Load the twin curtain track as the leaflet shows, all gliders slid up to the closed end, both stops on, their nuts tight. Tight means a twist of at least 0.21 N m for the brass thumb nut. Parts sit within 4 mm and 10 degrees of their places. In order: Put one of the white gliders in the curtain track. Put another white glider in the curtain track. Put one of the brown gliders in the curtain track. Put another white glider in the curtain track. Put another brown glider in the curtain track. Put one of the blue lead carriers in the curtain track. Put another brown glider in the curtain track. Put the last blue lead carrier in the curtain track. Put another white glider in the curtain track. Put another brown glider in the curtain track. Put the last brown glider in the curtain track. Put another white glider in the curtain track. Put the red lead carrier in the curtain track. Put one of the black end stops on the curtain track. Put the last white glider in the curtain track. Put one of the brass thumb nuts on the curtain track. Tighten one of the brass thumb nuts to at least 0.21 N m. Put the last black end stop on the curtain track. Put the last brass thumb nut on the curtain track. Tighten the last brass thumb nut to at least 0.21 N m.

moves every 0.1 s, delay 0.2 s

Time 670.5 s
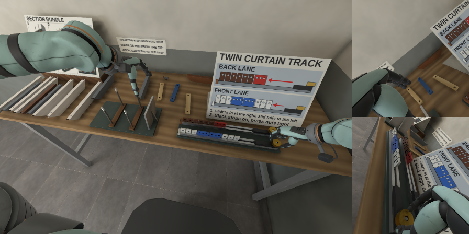C552 R598625314500600498437501577017t513520605i513561605m506537554e633554233 L473574344524597502471509405081t513510603i518413605m504411605e386532292 E512546

Rt485506500i515495500
Rt487508499i513493500m500500502
Rt495509500i505492500
Rt503511500i497490499
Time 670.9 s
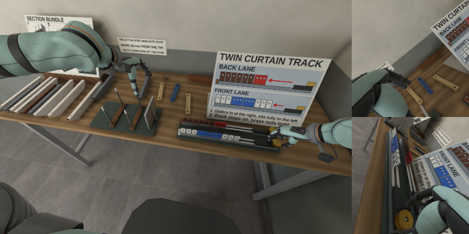C552 R598625314500600498437501577016t500520605i526561605m506537556e633554233 L473574344524597502471509405081t513510603i518413605m504411605e386532292 E512546

Rt508512500i493488498m500500501
Rt510508500
Rt510507500i495493498
Rt510507499i494493497
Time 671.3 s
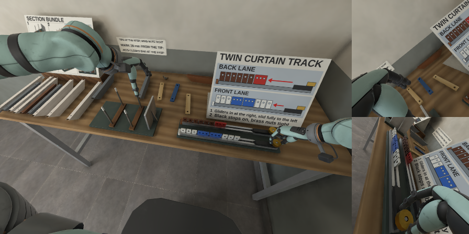C552 R598625314500600498437501577005t498527605i527553605m505537558e633554233 L473574344524597502471509405081t513510603i518413605m504411605e386532292 E512546

Rt511507498i493494497
Rt512507498i493494497
Rt513508498i493493498
Rt513509498i493492498
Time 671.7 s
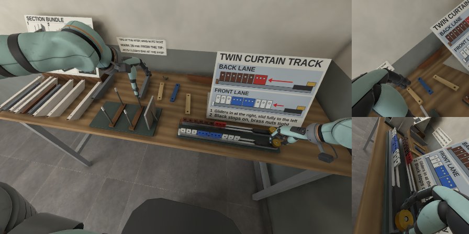C552 R598625314500600498437501577009t501525605i523555605m505537558e633554233 L473574344524597502471509405081t513510603i518413605m504411605e386532292 E512546

Rt512511497i493491498m500500501
Rt510512497
R499498499t505500500i496501500
Rt503498500i498504500
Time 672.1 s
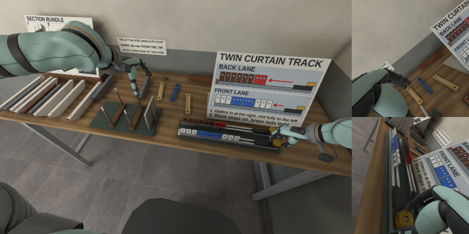C552 R598625314500600498437501577014t509521605i515559606m505537558e633554233 L473574344524597502471509405081t513510603i518413605m504411605e386532292 E512546

Rt502496500i499505500
Rt498497499i502504499
Rt490499499i509501499
Rt484504500i515496500
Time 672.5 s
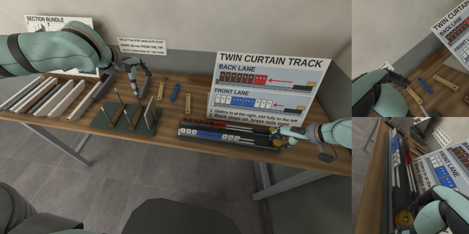C552 R598625314500600498437501577019t514518605i512563606m506537559e633554233 L473574344524597502471509405081t513510603i518413605m504411605e386532292 E512546

Rt484508499i516492500
Rt491509499i510491500
Rt500510500i501490499
Rt507511500i494489498
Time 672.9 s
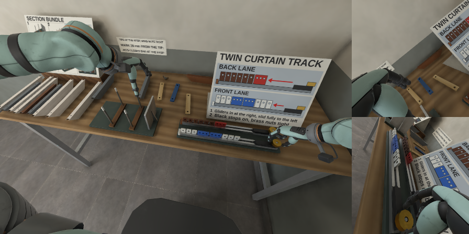C552 R598625314500600498437501577016t499520605i526561606m506537559e633554233 L473574344524597502471509405081t513510603i518413605m504411605e386532292 E512546

Rt509512500i493489498
Rt510508500i495493498
Ri495494498
Rt511507499i494494498
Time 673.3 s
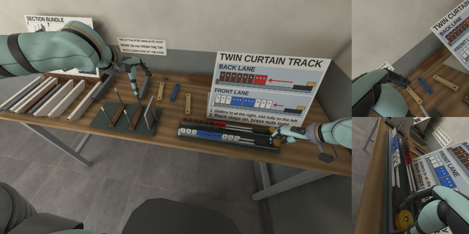C552 R598625314500600498437501577006t498527605i527553605m506537559e633554233 L473574344524597502471509405081t513510603i518413605m504411605e386532292 E512546

Rt512507498i493494497
Rt513507497i492494497
Rt513509497i492493497
Rt513510497i493492497
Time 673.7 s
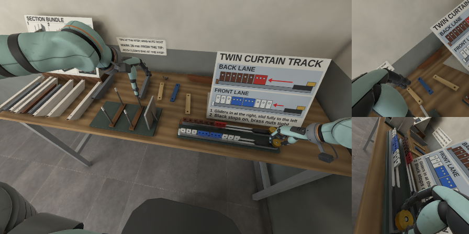C552 R598625314500600498437501577010t502524605i523556605m506537559e633554233 L473574344524597502471509405081t513510603i518413605m504411605e386532292 E512546

Ri494491498
Rt509512497i497490498
Rt504499500i497503500
Rt503496500i499505500
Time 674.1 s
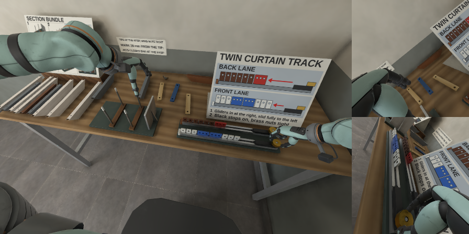C552 R598625314500600498436501577014t512521605i513559605m506537559e633554233 L473574344524597502471509405081t513510603i518413605m504411605e386532292 E512546

Rt500496500i500505500
Rt493498500i506503500
Rt486502500i513498500
Rt483507500i516493500
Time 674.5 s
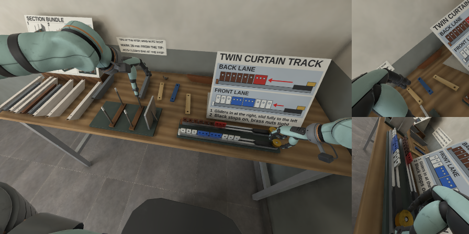C552 R598625314500600498437501577021t512517605i513564605m506537559e633554233 L473574344524597502471509405081t513510603i518413605m504411605e386532292 E512546

Rt488509499i512492500
Rt496510499i504491499
Rt505511500i497490499
Rt508512500i493489498
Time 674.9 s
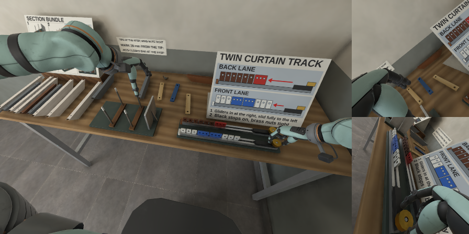C552 R598625314500600498437501577011t496524605i529557606m506537559e633554233 L473574344524597502471509405081t513510603i518413605m504411605e386532292 E512546

Rt510508500i494492498
Rt510507500i495493498
Rt511507499i495494497
Rt512507498i494494497
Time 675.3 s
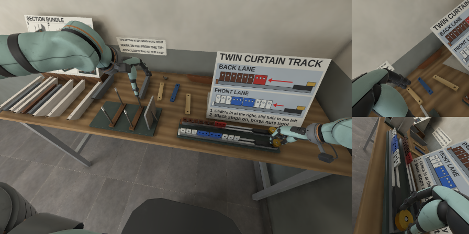C552 R598625314500600498437501577006t498527605i526553606m506537559e633554233 L473574344524597502471509405081t513510603i518413605m504411605e386532292 E512546

Rt512507498i492494497
Rt513508498i492494498
Rt513509498i493493498
Rt513510497i494492498
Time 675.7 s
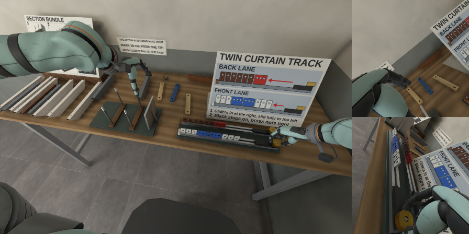C552 R598625314500600498436501577010t502524604i521556605m506537559e633554233 L473574344524597502471509405081t513510603i518413605m504411605e386532292 E512546

hold
Rt507510497i498492498
Rt505504499i498498499
Rt505497500i498505500
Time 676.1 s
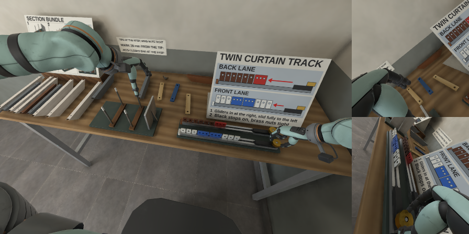C552 R598625314500600498436501577014t509521604i513558605m506537559e633554233 L473574344524597502471509405081t513510603i518413605m504411605e386532292 E512546

Rt505496500i498506500
hold
Rt500498500i500503500
Ri501501500
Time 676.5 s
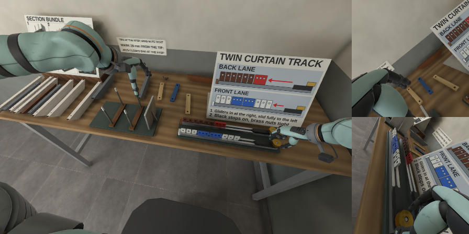C552 R598625314500600498437501577021t514517604i511564605m506537559e633554233 L473574344524597502471509405081t513510603i518413605m504411605e386532292 E512546

hold
Ri500499500m500500501
Rt499499500i500499500m500499503
hold
Rt500496500i501502500
R500496499t500495500i501504500
R500493498
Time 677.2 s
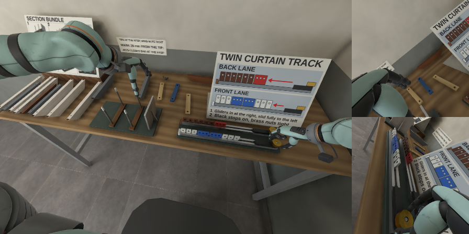C552 R598625314500600498437501577022t513515604i512564605m506536562e633554233 L473574344524597502471509405081t513510603i518413605m504411605e386532292 E512546

R499490498501501500500i500502500
R498488499
R499489499
R499491499
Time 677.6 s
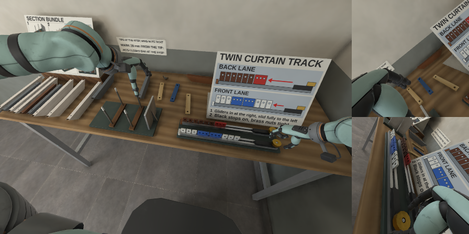C552 R598622314500600499437500578027t513512604i513567605m506536562e633553232 L473574344524597502471509405081t513510603i518413605m504411605e386532292 E512546

hold
hold
R500498499
hold
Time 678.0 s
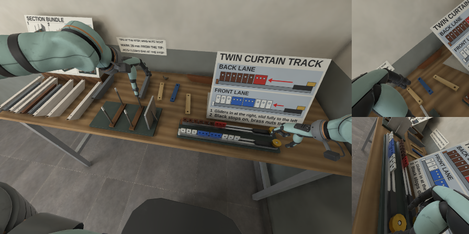C552 R598620314500600499437500578028t513511604i513567605m506536562e634551232 L473574344524597502471509405081t513510603i518413605m504411605e386532292 E512546

hold
Rt500497501i500503501m500500504
Rt500491501i502510501m499503518
Rt500484500i504517500m498520536
Rt500482498i505517498m498547537
Rm499545524
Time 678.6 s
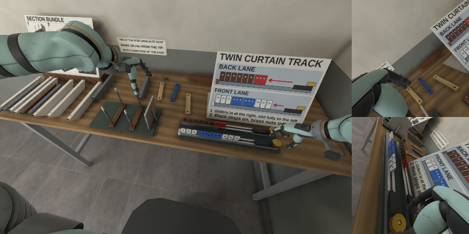C552 R598620314500600499437500578043t513503606i514578607m504539581e634551232 L473574344524597502471509405081t513510603i518413605m504411605e386532292 E512546

Rt500493498m500534507
Ri500503499m500516500
Ri500503499
Rt500499500
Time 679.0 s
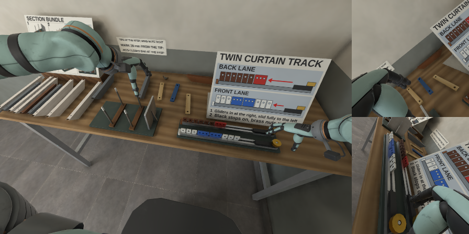C552 R598620314500600499437500578081t513490603i518586605m503586605e634551232 L473574344524597502471509405081t513510603i518413605m504411605e386532292 E512546

hold
hold
R499502500t500504501i500499500m500498500
R499505500t500511501i500493501m500493500
R500508499t500512501i500488501m500488500
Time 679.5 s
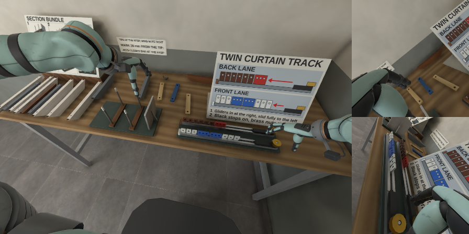C552 R598620314500600499437500578081t513489603i518588604m503589605e634551232 L473574344524597502471509405081t513510603i518413605m504411605e386532292 E512546

R500510499t500513500m500488500
R500508499t500512500m500488500
R499506500t500506500i500494499m500488500
Rt500506500i500491499m500495500
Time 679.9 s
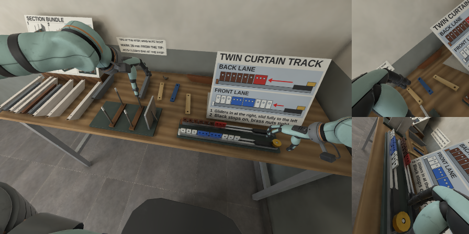C552 R598624314500600499437500578060t513504604i518576606m503577605e633554233 L473574344524597502471509405081t513510603i518413605m504411605e386532292 E512546

Rt500504500i500496500m500495500
R500498499499500500500t500506500i500501500m500499500
Rt500501500i500498500m500498500
Rt500501500
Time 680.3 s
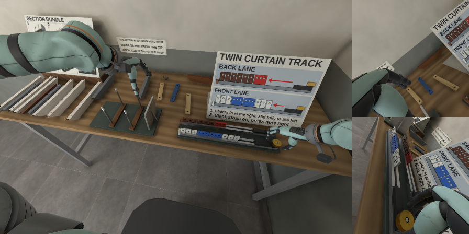C552 R598626314500600499437500578046t513510604i517569605m503569605e633555233 L473574344524597502471509405081t513510603i518413605m504411605e386532292 E512546

Rt500501500i500499500m500498500
Rt500504500i500495500m500495500
Rt500504500i500495500m500495500
Rt500504500i500495500m500495500
Rt500504500i500495500m500495500
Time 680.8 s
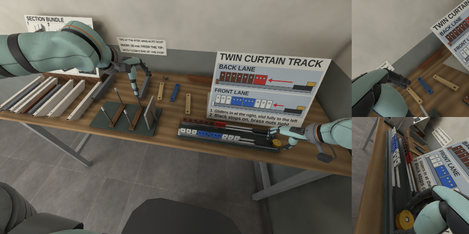C552 R598626314499600498437501578038t513514605i517566606m503564605e633555233 L473574344524597502471509405081t513510603i518413605m504411605e386532292 E512546

Rt500504500i500495500m500495500
Rt500504500i500494500m500495500
Rt500504500i500494500m500495500
Rt500499500i500497500m500500499
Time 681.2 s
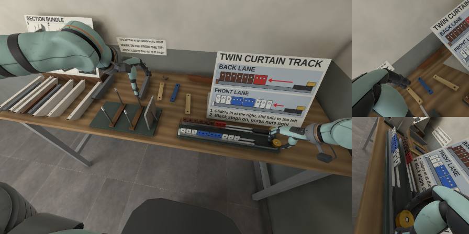C552 R598626314499600498437501578029t513518605i517560605m503559605e633555233 L473574344524597502471509405081t513510603i518413605m504411605e386532292 E512546

Rt501512497i500492498m500496498
Rt502524492i500485495m500493497
Rt503528490i499483494m500491497
Rt502522493i499486495m501493498
hold
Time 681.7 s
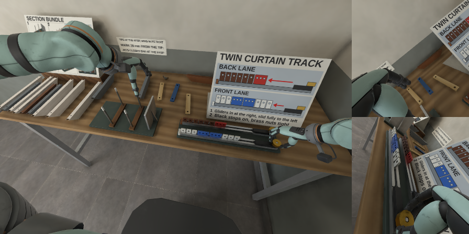C552 R598626314499600498437501578023t513521604i518557605m503556605e633555233 L473574344524597502471509405081t513510603i518413605m504411605e386532292 E512546

hold
R499498499500502500500
R499498499501504500500
R499498499501504500500
R499498499500504500500
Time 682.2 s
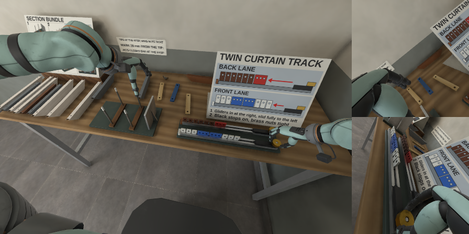C552 R598626314499600498439501579023t512521604i517557605m504556605e633555233 L473574344524597502471509405081t513510603i518413605m504411605e386532292 E512546

R500498499500505500500
R500498499500505500500
R499498499500505500500t505524492i499484495m500492497
R499498499500505500500t506527490i499482494m500491497
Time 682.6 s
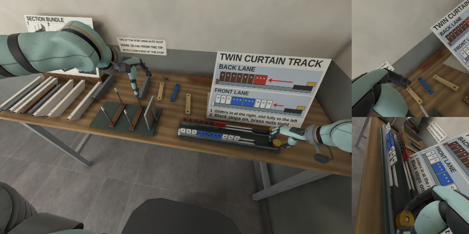C552 R598626314499600499444500583023t511521604i518557605m504557605e633554233 L473574344524597502471509405081t513510603i518413605m504411605e386532292 E512546

R500498499500504500500t507530488i499480493m500490496
R500498500500504500500
R500498500500505499500
R500498499500505499500
